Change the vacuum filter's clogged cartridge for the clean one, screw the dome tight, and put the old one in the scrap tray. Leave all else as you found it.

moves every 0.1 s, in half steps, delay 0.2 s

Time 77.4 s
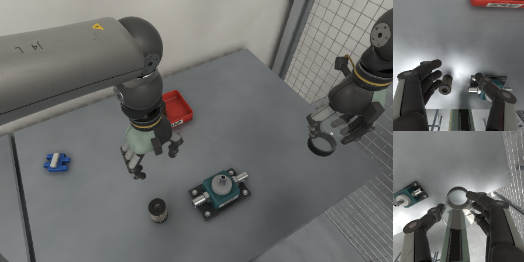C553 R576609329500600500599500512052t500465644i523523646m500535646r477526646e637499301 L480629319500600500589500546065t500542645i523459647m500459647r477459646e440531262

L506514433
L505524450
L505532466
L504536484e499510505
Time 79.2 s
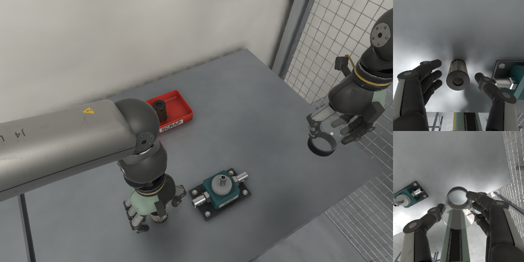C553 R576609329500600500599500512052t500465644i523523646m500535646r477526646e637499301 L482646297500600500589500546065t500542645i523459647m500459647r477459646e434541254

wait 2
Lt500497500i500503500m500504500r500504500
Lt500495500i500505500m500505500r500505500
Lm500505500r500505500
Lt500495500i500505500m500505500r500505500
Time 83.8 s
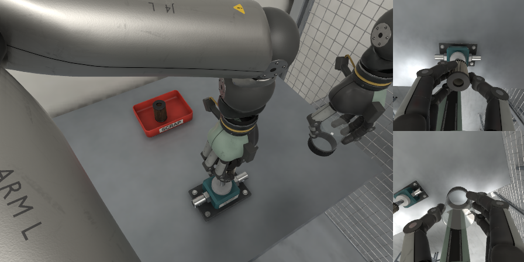C553 R576609329500600500599500512052t500465644i523523646m500535646r477526646e637499301 L520620313500600500589500546032t500526644i523489646m500476646r477496645e460520280

L499502498
L496504498
L496506498
L499508498
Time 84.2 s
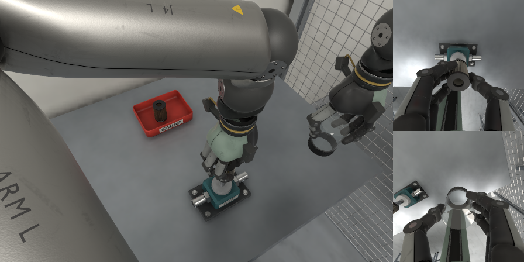C553 R576609329500600500599500512052t500465644i523523646m500535646r477526646e637499301 L520620312500600500589500546032t500526644i523489646m500476646r477495645e460520280

L501508497
L501508497
L501508497
L501508497i500513494r500498501
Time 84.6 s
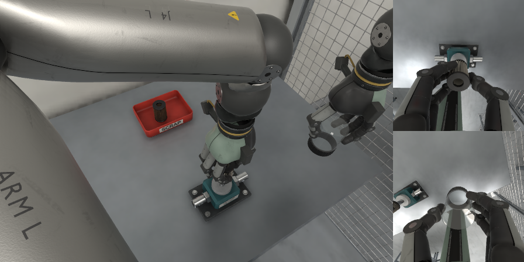C553 R576609329500600500599500512052t500465644i523523646m500535646r477526646e637499301 L519622312500600500589500546032t500526644i523489646m500476646r477495645e460522280

L499506498
L499506498
L501508497
L501508497
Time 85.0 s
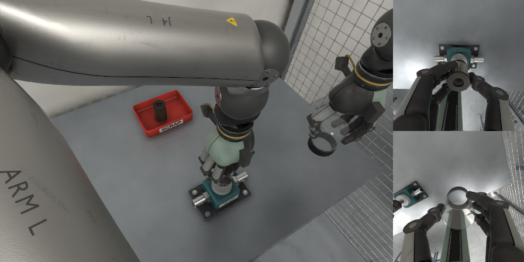C553 R576609329500600500599500512052t500465644i523523646m500535646r477526646e637499301 L519624312500600500589500546032t500526644i523489646m500476646r477495646e460523281

hold
L502500499
hold
hold
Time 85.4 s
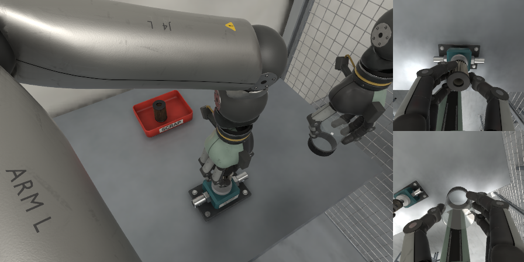C553 R576609329500600500599500512052t500465644i523523646m500535646r477526646e637499301 L519626312500600500589500546032t500526644i523489646m500476646r477495646e459524281

L502502499
L502506499
L502508499
L502508499
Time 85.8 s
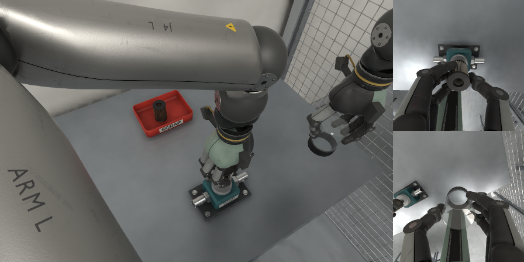C553 R576609329500600500599500512052t500465644i523523646m500535646r477526646e637499301 L519626312500600500589500546032t500526644i523489646m500476646r477495646e460524281

L502508499
L500506500m500509497r500498501
L500506500
L502508499
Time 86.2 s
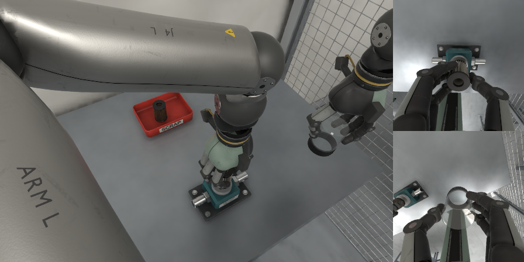C553 R576609329500600500599500512052t500465644i523523646m500535646r477526646e637499301 L519628312500600500589500546032t500526644i523489646m500476646r477495646e460525282

L502506499t500486496i500514494m500510498r500500501
L500504500t500488496i500513494m500509498r500499501
L500504500
L502504499t500486496i500514494r500500499
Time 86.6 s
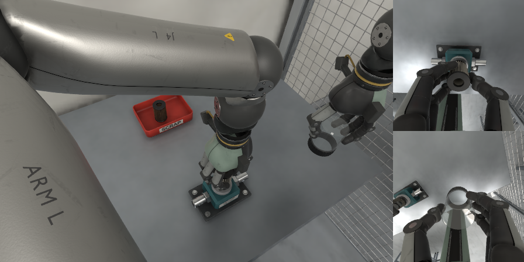C553 R576609329500600500599500512052t500465644i523523646m500535646r477526646e637499301 L519630312500600500589500546032t500526644i523489646m500476646r477494646e460526283

L502504499t500484495i500515493m500511497r500501499
L502504499t500482494i500516492m500512496r500502499
hold
hold
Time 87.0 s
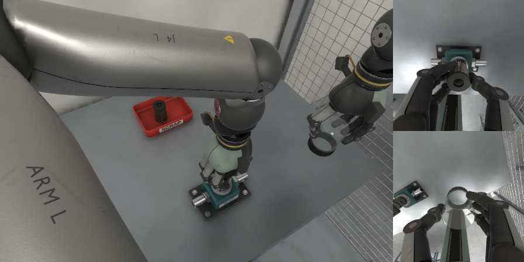C553 R576609329500600500599500512052t500465644i523523646m500535646r477526646e637499301 L519631312500600500589500546032t500525644i523490646m500476646r477494646e460527283

Lt500486496i500512495m500509498r500501500
Lt500495499i500504499m500503500
Lt500501500i500499500m500499500r500499500
hold
Lt500501500r500499500
Lt500501500i500499500m500499500r500498500
Lt500503500i500497500m500497500r500496500
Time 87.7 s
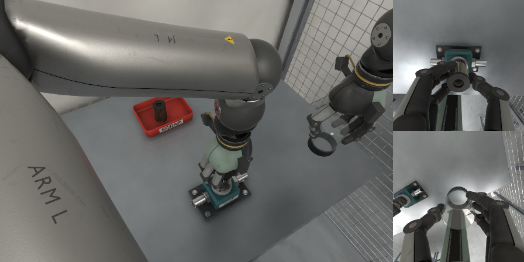C553 R576609329500600500599500512052t500465644i523523646m500535646r477526646e637499301 L519631313500600500589500546035t500527645i523488646m500474646r477494646e460527283

Lt500508500i500490500m500493500r500488500
Lt500510500i500482500m500489500r500479500
Lt500512500i500478500m500488501r500476500
Lt500512500i500482500m500488500r500476500
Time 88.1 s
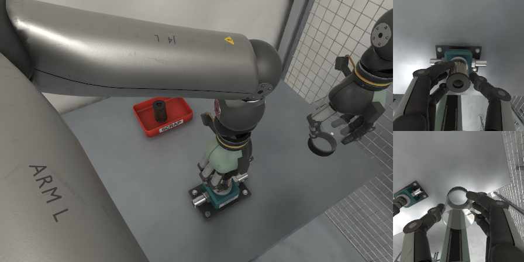C553 R576609329500600500599500512052t500465644i523523646m500535646r477526646e637499301 L519631313500600500589500546044t500532645i523482646m500469646r477487646e460527283

Lt500512500i500486500m500488500r500482500
L501498497t500510500i500490500m500491500r500488500
Lt500506500r500494500
Lt500502500m500499500r500497501
